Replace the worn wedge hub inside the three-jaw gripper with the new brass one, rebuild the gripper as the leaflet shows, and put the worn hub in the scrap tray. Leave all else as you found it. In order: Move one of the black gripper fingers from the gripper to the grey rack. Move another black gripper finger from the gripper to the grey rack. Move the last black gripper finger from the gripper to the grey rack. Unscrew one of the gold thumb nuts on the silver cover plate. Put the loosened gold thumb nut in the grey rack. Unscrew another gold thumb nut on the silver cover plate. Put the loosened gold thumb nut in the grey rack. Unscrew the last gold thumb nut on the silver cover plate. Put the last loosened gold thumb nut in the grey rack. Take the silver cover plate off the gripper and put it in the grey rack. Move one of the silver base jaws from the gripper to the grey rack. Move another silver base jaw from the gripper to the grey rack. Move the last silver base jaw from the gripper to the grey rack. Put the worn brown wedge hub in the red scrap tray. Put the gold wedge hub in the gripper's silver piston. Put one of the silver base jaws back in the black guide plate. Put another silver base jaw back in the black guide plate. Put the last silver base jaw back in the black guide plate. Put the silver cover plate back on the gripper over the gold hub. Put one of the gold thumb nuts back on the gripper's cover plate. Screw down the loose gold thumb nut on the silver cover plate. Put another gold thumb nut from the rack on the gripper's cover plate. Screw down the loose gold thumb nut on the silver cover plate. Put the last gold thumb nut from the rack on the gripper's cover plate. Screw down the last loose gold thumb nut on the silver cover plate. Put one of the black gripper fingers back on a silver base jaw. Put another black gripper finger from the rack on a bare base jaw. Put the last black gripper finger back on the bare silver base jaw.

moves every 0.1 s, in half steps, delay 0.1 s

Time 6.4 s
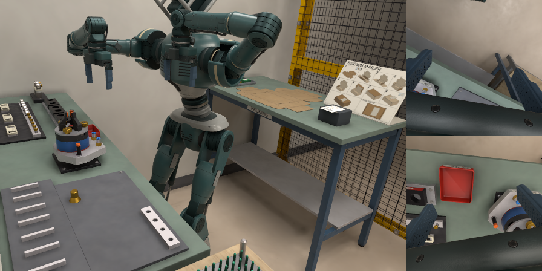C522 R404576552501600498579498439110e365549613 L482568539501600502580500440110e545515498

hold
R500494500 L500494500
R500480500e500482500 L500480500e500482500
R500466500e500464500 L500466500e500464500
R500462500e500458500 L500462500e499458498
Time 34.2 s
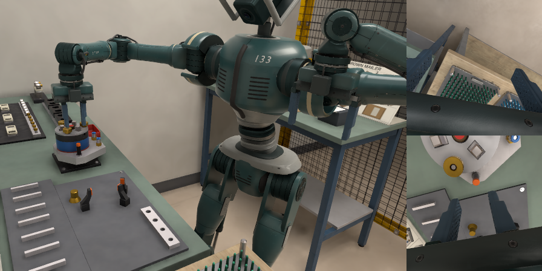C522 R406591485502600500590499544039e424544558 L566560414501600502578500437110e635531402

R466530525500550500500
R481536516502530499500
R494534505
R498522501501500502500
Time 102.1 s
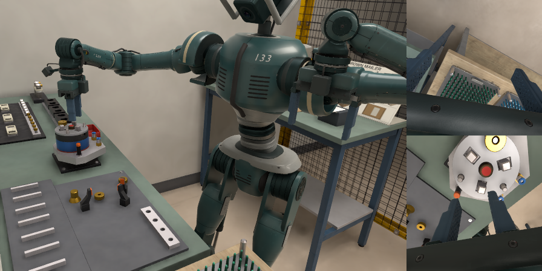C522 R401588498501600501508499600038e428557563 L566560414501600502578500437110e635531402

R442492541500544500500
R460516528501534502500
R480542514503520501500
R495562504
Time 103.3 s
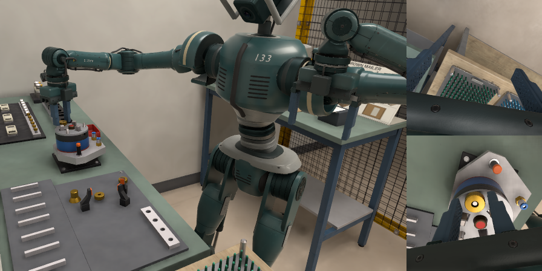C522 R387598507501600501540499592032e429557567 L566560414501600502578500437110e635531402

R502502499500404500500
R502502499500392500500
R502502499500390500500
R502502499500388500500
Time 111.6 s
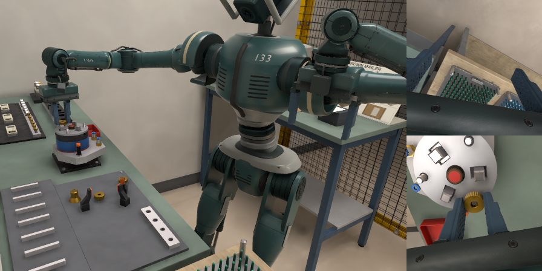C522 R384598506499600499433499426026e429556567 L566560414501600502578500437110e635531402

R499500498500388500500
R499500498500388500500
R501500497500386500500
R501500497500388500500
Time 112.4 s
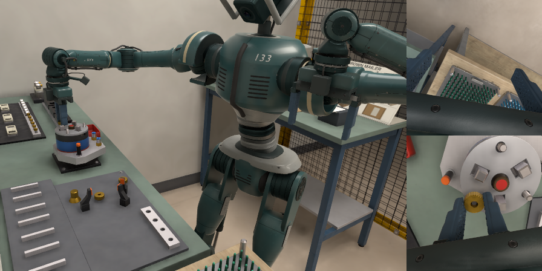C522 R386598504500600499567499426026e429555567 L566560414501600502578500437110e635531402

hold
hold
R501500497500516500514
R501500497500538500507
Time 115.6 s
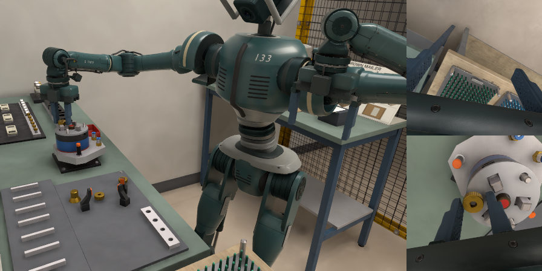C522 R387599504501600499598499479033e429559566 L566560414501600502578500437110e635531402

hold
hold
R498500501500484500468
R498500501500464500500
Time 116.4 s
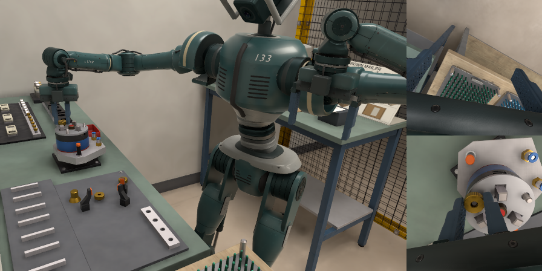C522 R388599505501600500594499534026e429559566 L566560414501600502578500437110e635531402

R499498498500388500500
R499498498500388500500
R499498498500386500500
R499498498500386500500
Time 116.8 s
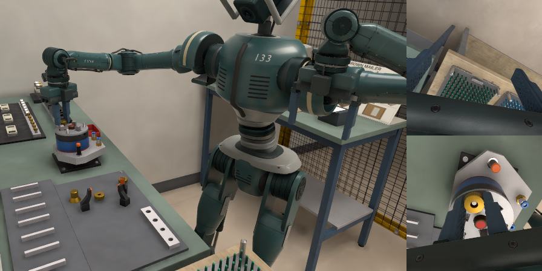C522 R388598507501600501536499593026e429558567 L566560414501600502578500437110e635531402

R499498498500388500500
R499498498500388500500
R499498498500388500500
R499498498500388500500
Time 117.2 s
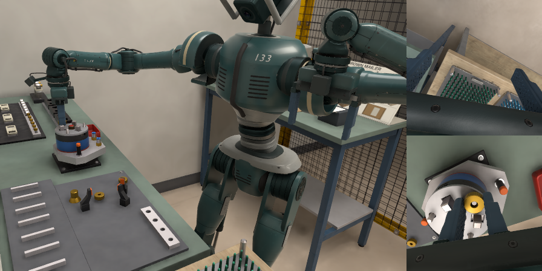C522 R386598508500600502453499589026e429557567 L566560414501600502578500437110e635531402

R499498498500386500500
R500498500500386500500
R500498500500388500500
R499498498500388500500
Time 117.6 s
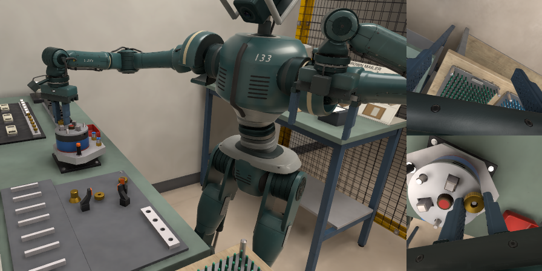C522 R385598508499600501403499522026e429556567 L566560414501600502578500437110e635531402

R499498498500388500500
R500498500500386500500
R502498499500388500500
R501498497500388500500
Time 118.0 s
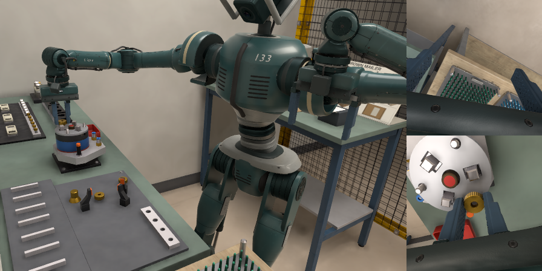C522 R384598506498600500419499441026e429556567 L566560414501600502578500437110e635531402

R501498497500386500500
R499498498500388500500
R500498500500388500500
R500498500500386500500
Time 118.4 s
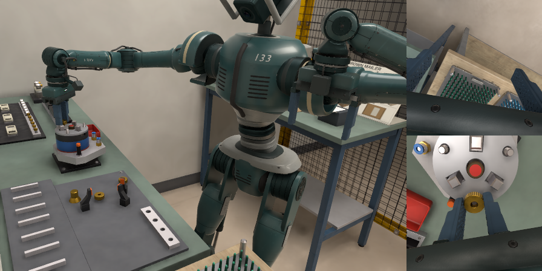C522 R384598505499600499491499400026e429555567 L566560414501600502578500437110e635531402

R500498500500388500500
R499498498500396500500
R499498498500436500500
R500498500500478500500
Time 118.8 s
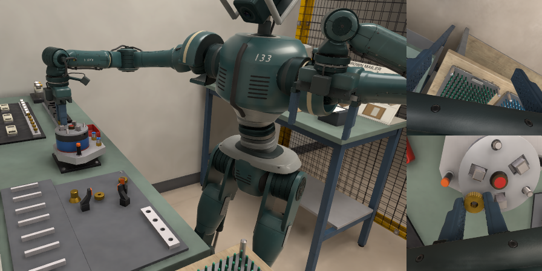C522 R386598504500600499564499423026e429555567 L566560414501600502578500437110e635531402

hold
hold
R499498498500516500515
R499498498500536500506
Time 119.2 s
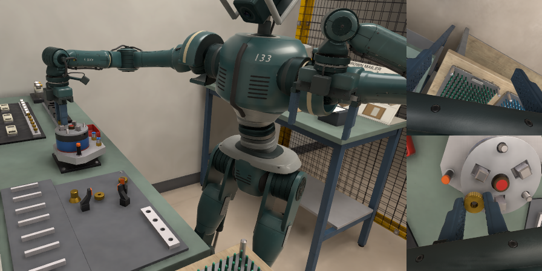C522 R386598504501600499566499425026e429555567 L566560414501600502578500437110e635531402

R500500500500568500500
R500502500500598500500
R500500500500610500500
R500500500500612500500
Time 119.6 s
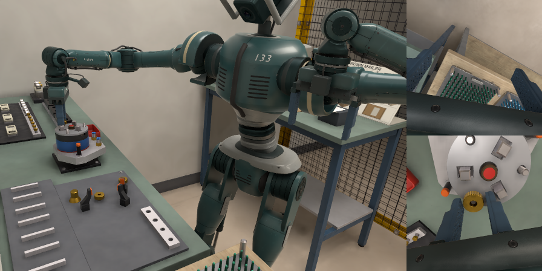C522 R385598504499600498514498401032e429555567 L566560414501600502578500437110e635531402

R502500499500612500500
R502500499500612500500
R500500500500612500500
R501500502500612500500
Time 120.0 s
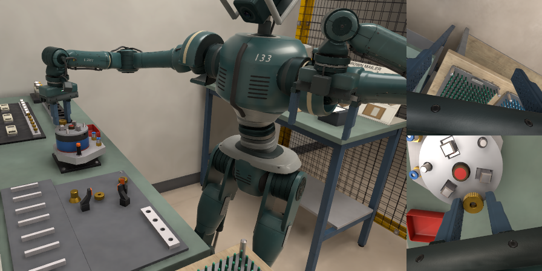C522 R384598506498600500434499425032e429556567 L566560414501600502578500437110e635531402

R501500502500612500500
R500500500500612500500
R500502500500612500500
R500502500500612500500
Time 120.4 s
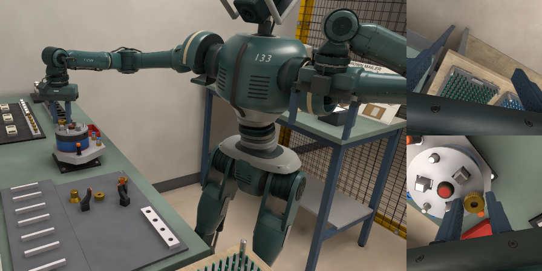C522 R385598507499600501400499500032e429556566 L566560414501600502578500437110e635531402

R500498500498612501500
R499498498500612500500
R500500500500612500500
R500500500500612500500
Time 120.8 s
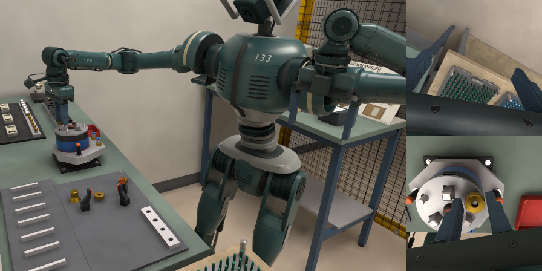C522 R386598508500600501435499576032e429557566 L566560414501600502578500437110e635531402

R500500500500612500500
R499500498500612500500
R498500501500612500500
R498500501502612499500
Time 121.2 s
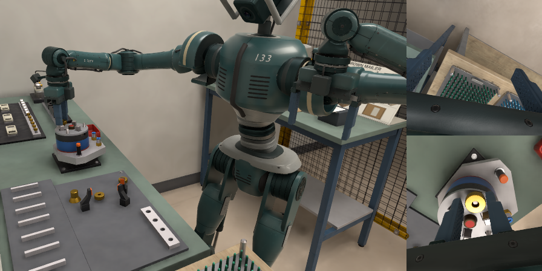C522 R387598507501600501514499599032e429557566 L566560414501600502578500437110e635531402

R500500500502612499500
R500500500500612500500
R501500502500612500500
R501500502500612500500
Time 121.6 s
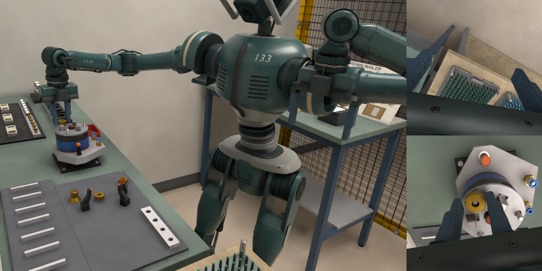C522 R388598506502600500584498554032e429558566 L566560414501600502578500437110e635531402

R500500500500612500500
R500500500500604500500
R500500500500564500500
R500500500500522500500
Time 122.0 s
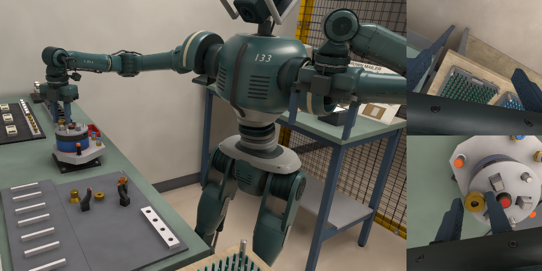C522 R387598505501600499598498480032e429559566 L566560414501600502578500437110e635531402

hold
hold
R500500500500484500468
R500500500500464500500
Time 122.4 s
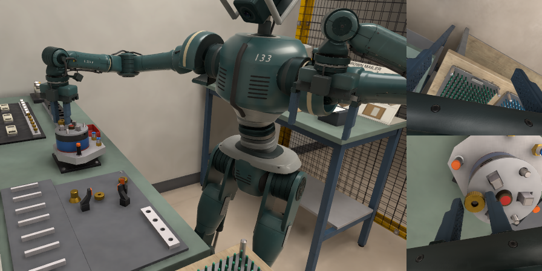C522 R387598505501600499597498477032e429559566 L566560414501600502578500437110e635531402

R501500502500432500500
R501500502500404500500
R500500500500390500500
R500500500500388500500
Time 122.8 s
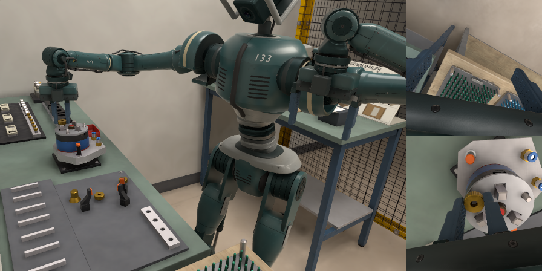C522 R388598505502600500594498534026e429559566 L566560414501600502578500437110e635531402

R498500501500388500500
R498500501500388500500
R498500501500388500500
R500500500500388500500
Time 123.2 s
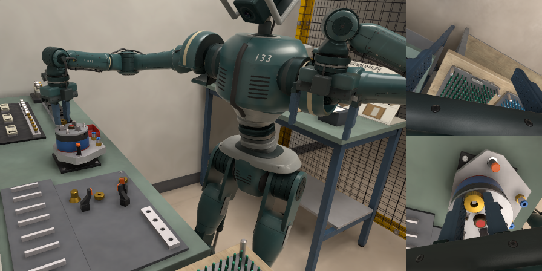C522 R388598507502600501536498593026e429558566 L566560414501600502578500437110e635531402

R500500500500388500500
R498500501500388500500
R498500501500386500500
R500500500500388500500
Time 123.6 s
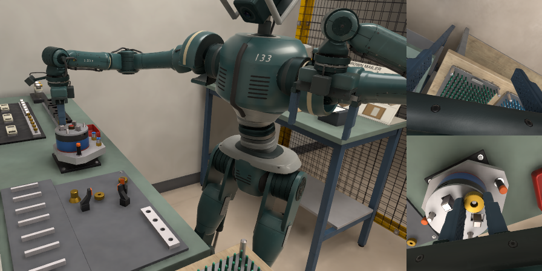C522 R387598508500600502463498593026e429557567 L566560414501600502578500437110e635531402

R500500500500388500500
R499500498500388500500
R499500498500388500500
R499500498500388500500
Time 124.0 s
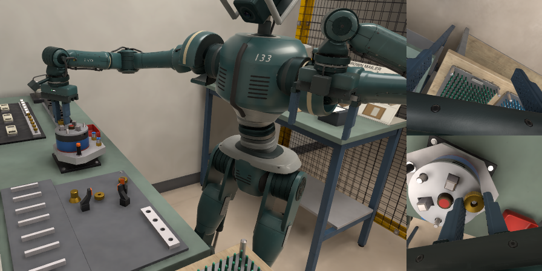C522 R385598508498600501403498523026e429556567 L566560414501600502578500437110e635531402

R499500498500388500500
R501500497500388500500
R502500499500388500500
R502500499499388498500
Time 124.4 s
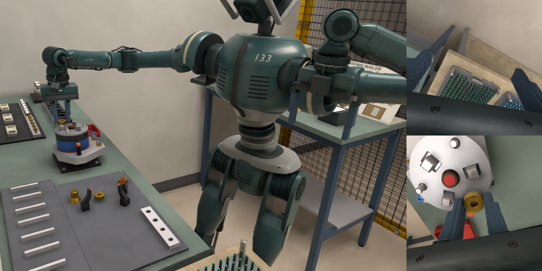C522 R384598507498600500419498442026e429556567 L566560414501600502578500437110e635531402

R502498499500388500500
R501498497500388500500
R502498499500386500500
R502500499500386500500
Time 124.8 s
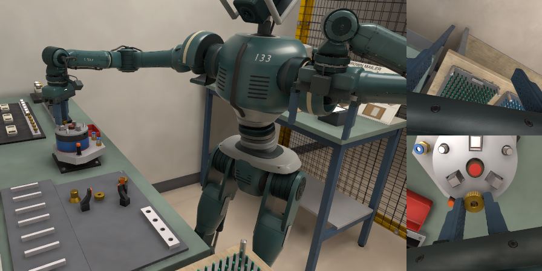C522 R384598505499600498490498400026e429555567 L566560414501600502578500437110e635531402

R502500499502388499500
R502500499502396499500
R502500499500436500500
R500500500500478500500
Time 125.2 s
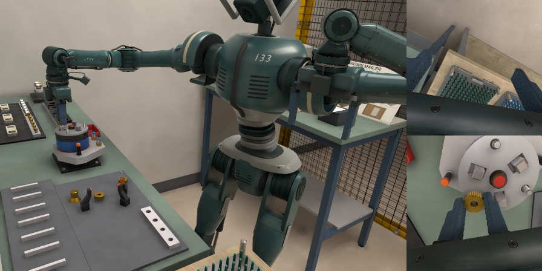C522 R386598504500600498563498423026e429555567 L566560414501600502578500437110e635531402

hold
hold
R500500500502516499514
R502500499502536499506
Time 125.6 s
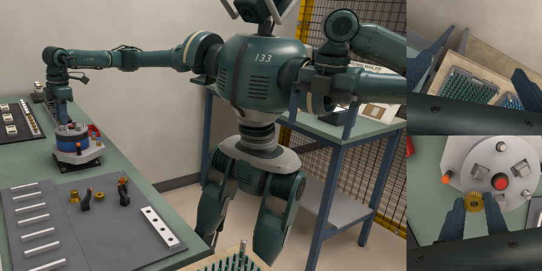C522 R386598504500600498565498424028e429554567 L566560414501600502578500437110e635531402

R500500500500568500500
R500500500500598500500
R500500500500610500500
R500500500500612500500
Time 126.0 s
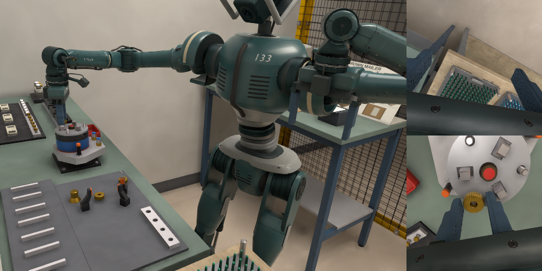C522 R385598504500600498512499401032e429555567 L566560414501600502578500437110e635531402

R501500502500612500500
R501500502500612500500
R500498500500612500500
R499498498500612500500
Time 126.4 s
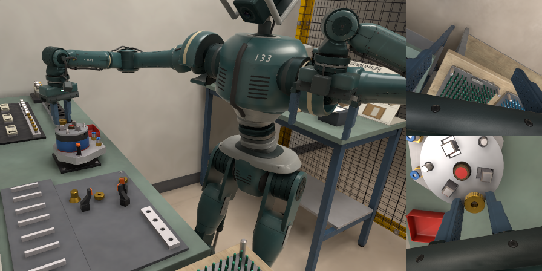C522 R384598506499600499433499425032e429555567 L566560414501600502578500437110e635531402

R500500500500612500500
R500500500500612500500
R500500500500612500500
R500500500500612500500
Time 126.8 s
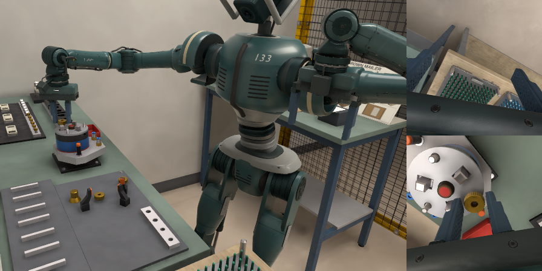C522 R385598507499600501400499501032e429556567 L566560414501600502578500437110e635531402

R500500500500614500500
R500500500500612500500
R500502500500612500500
R500500500500612500500
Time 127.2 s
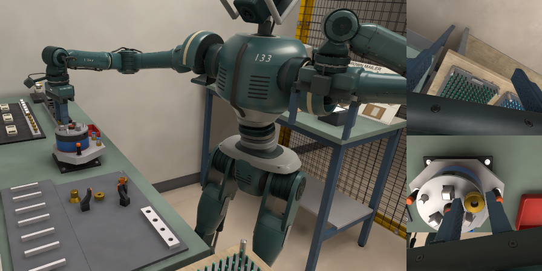C522 R386598508500600501436499576032e429557567 L566560414501600502578500437110e635531402

R500500500500612500500
R500500500500612500500
R500500500502612499500
R500500500502612499500
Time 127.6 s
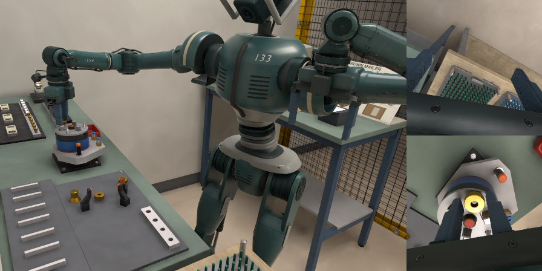C522 R388598507501600501516499599032e429557567 L566560414501600502578500437110e635531402

R500500500500612500500
R500500500500614500500
R500500500500612500500
R500500500500612500500
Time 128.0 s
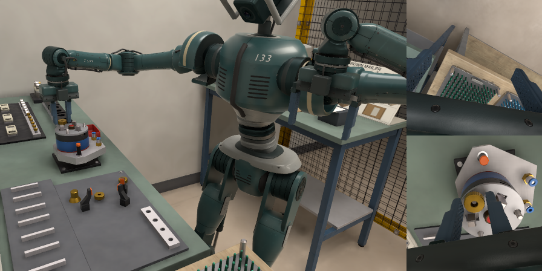C522 R388598506502600500585498553032e429558566 L566560414501600502578500437110e635531402

R500500500500612500500
R500502500500604500500
R500502500500566500500
hold
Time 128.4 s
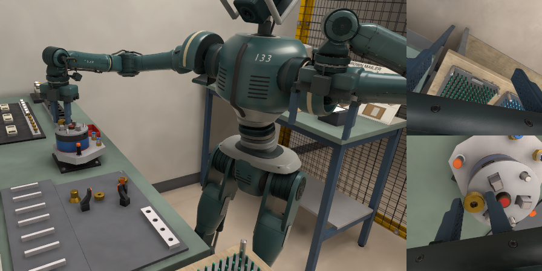C522 R387598505501600499597499477032e429559566 L566560414501600502578500437110e635531402

hold
hold
R500498500500484500468
R499498503500464500500
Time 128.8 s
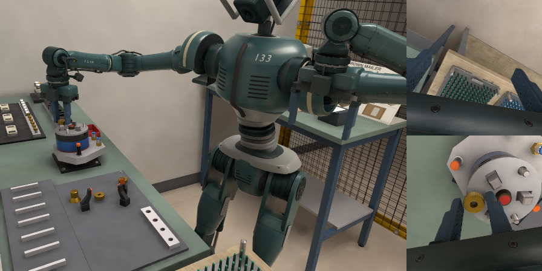C522 R387598504501600499597499475032e429559566 L566560414501600502578500437110e635531402

R499500503500432500500
R499500503500402500500
R501498502500390500500
R500498500500388500500
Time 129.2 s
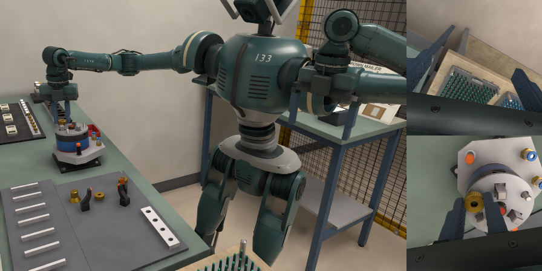C522 R388598505502600499595499533026e429558566 L566560414501600502578500437110e635531402

R500498500500388500500
R500498500501388502500
R500498500501386502500
R500498500500388500500
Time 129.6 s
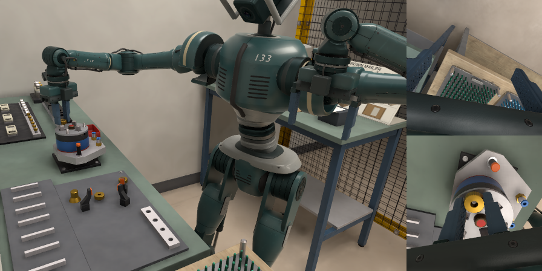C522 R388598507501600501537498593026e429558567 L566560414501600502578500437110e635531402

R500498500500388500500
R500500500500388500500
R498500501500386500500
R498500501500386500500
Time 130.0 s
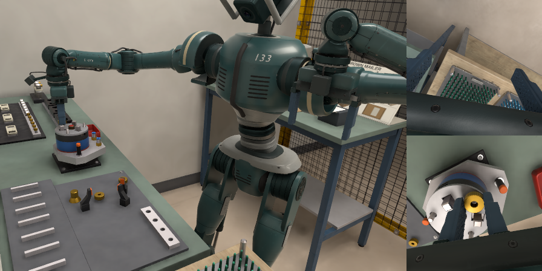C522 R387598508500600502454498589026e429557567 L566560414501600502578500437110e635531402

R498500501500388500500
R500500500500388500500
R500500500500388500500
R500500500500386500500
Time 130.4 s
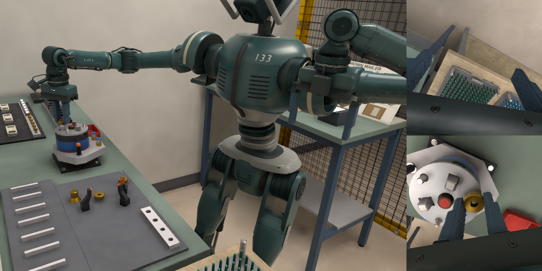C522 R385598508499600501403499524026e429556567 L566560414501600502578500437110e635531402

R500500500500386500500
R500500500500388500500
R500500500500388500500
R500500500500386500500
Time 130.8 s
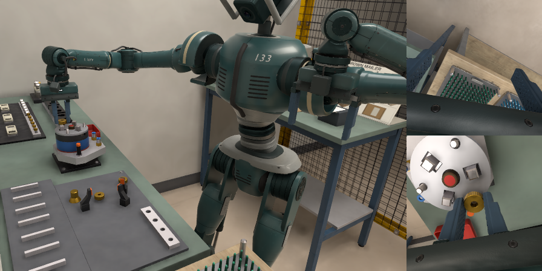C522 R384598507498600500418498442026e429556567 L566560414501600502578500437110e635531402

R500500500500386500500
R500500500500388500500
R500498500500388500500
R500498500500388500500
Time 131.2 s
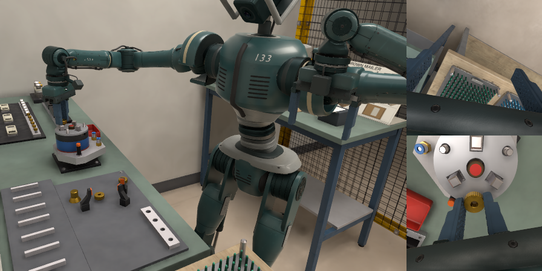C522 R384598505499600498491498400026e429555567 L566560414501600502578500437110e635531402

R500500500500388500500
R500500500500396500500
R500496500500436500500
R500492500500478500500
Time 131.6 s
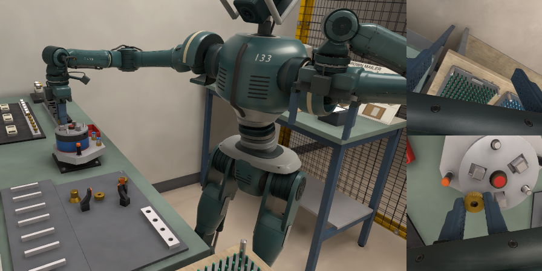C522 R386597504500600498564498423026e429554567 L566560414501600502578500437110e635531402

hold
hold
hold
R500486500
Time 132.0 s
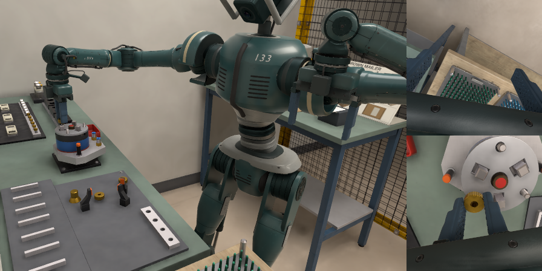C522 R386597504500600498567498426026e429554567 L566560414501600502578500437110e635531402

R500468500
R501450497500504500500
R507444492502514499500
R524462475502536499500
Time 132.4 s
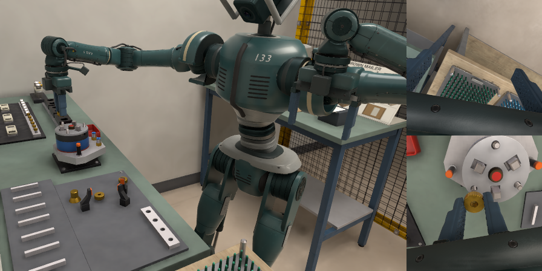C522 R386588504500600498565498424026e428553566 L566560414501600502578500437110e635531402

R541490460500558500500
R552516446500574500500
R558534441500584500500
R559542438500592500500
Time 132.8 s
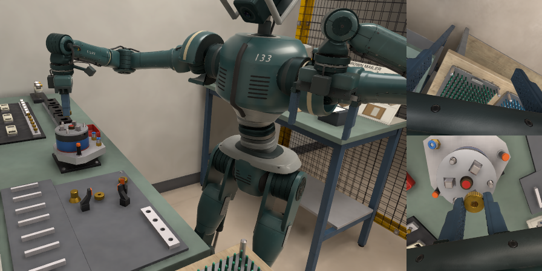C522 R395588495500600499523499403026e427555562 L566560414501600502578500437110e635531402

R557544439497596499500
R557544439497600499500
R560546440500602500500
R560544436500602500500e496524455
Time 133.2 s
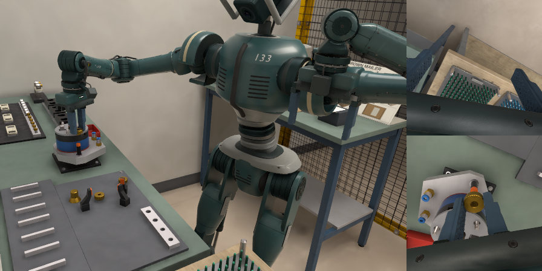C522 R407598482499600499452498413026e426563555 L566560414501600502578500437110e635531402

R559544434500600500500e497522453
R558544436498598501500e503536447
R559548438500594500500
R557550439500588500500
